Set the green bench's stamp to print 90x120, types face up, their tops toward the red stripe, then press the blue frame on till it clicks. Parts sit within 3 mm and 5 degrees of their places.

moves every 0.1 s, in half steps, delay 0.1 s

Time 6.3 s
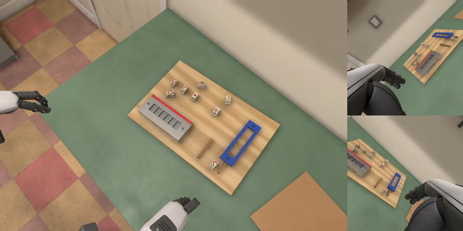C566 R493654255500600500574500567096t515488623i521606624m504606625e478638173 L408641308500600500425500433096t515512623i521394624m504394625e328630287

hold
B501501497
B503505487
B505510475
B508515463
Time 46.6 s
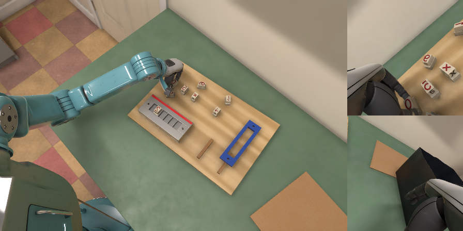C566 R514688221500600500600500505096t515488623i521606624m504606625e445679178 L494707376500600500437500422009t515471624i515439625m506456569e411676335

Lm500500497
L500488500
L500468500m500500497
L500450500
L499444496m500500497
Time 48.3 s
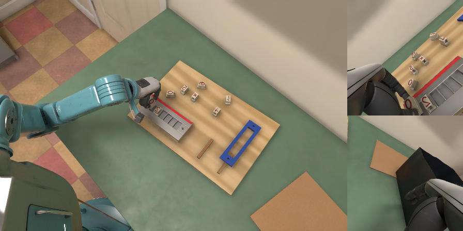C566 R514688221500600500600500505096t515488623i521606624m504606625e445679178 L476694349500600500437500422010t515472624i515439625m506455563e395679325

L500500500
L500506500497500500500
L501516501496500501500
L501522501
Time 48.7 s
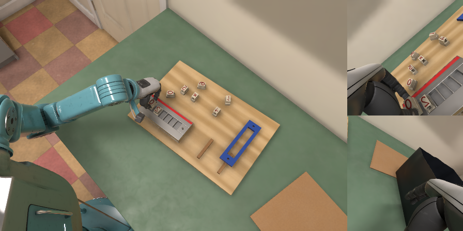C566 R514688221500600500600500505096t515488623i521606624m504606625e445679178 L476696349500600498437498422010t515472624i515439625m506455563e395679325

L501520501499500501500
L500516500
L500512500
L500510500
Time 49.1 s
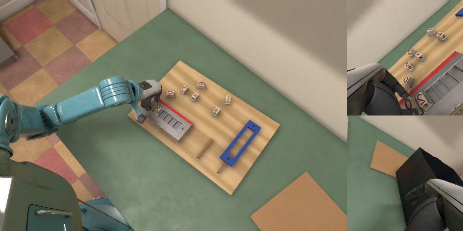C566 R514688221500600500600500505096t515488623i521606624m504606625e445679178 L476699349499600498437497422010t515472624i515439625m506455563e394679324

L500510500
L500512500
L500514500
L500512500
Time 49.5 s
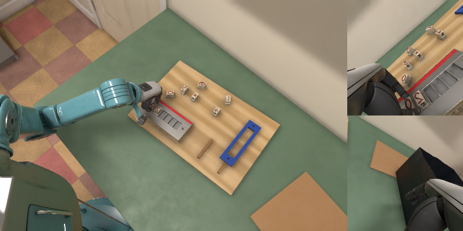C566 R514688221500600500600500505096t515488623i521606624m504606625e445679178 L476702349499600498437497422010t515472624i515439625m506455563e394679324

hold
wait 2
Lt501492498i501507498
Lt500499500i500499500
Lt500501500
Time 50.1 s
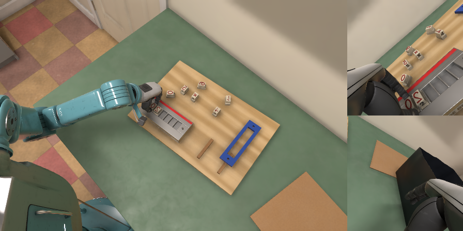C566 R514688221500600500600500505096t515488623i521606624m504606625e445679178 L476702349499600498437498422010t515472624i515439625m506455563e393679323

Lt500501500i500498500
Lt500502500i500497500
Li500496500
Lt500508500i500488501m500502503
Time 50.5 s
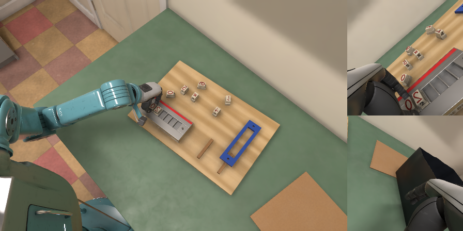C566 R514688221500600500600500505096t515488623i521606624m504606625e445679178 L476702349499600498437498422013t515474624i516438625m506455563e393679323

Lt500507500i499486501m500502505
Lt500504500i499485501m500502507
Lt500499500i499488501m500500506
L500504500t500499500i499491500m500499506
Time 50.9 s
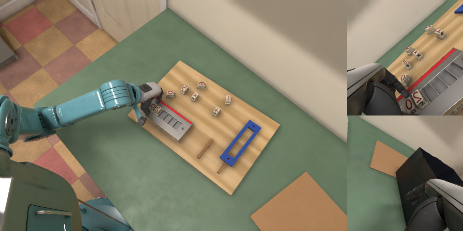C566 R514688221500600500600500505096t515488623i521606624m504606625e445679178 L476702349499600498437498422024t515481624i515427625m506457569e393679323

Lt500499500
L500492500i500495500
L501472501i500497501
L510454507500504500500i500503501
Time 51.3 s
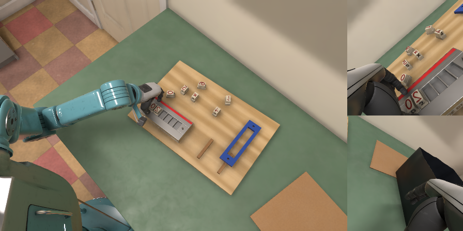C566 R514688221500600500600500505096t515488623i521606624m504606625e445679178 L476702349499600498437498422026t515480624i515421625m506456574e393679323

L523446514500514500500i500506500
L539456521500524500500i500506500
L551474527500532500500
L557488530499536499500i500502500
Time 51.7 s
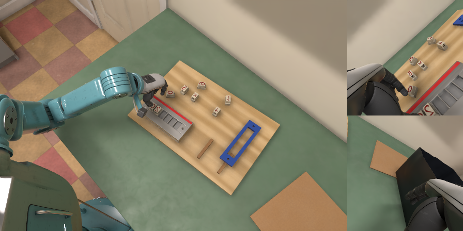C566 R514688221500600500600500505096t515488623i521606624m504606625e445679178 L481692352499600498430498428024t515480624i515425626m506456574e400678330

L557494530500538497500
L554498530500538497500
L553500529500536497500
L551500527500536497500
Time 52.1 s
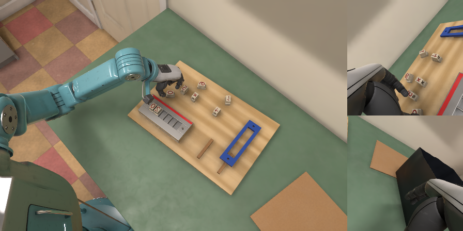C566 R514688221500600500600500505096t515488623i521606624m504606625e445679178 L493690358499600498414498450023t515480624i515426626m506456574e407673339

L550500526501538499500
L550500526501538499500
L549500527500536497500
L547500526500536497500
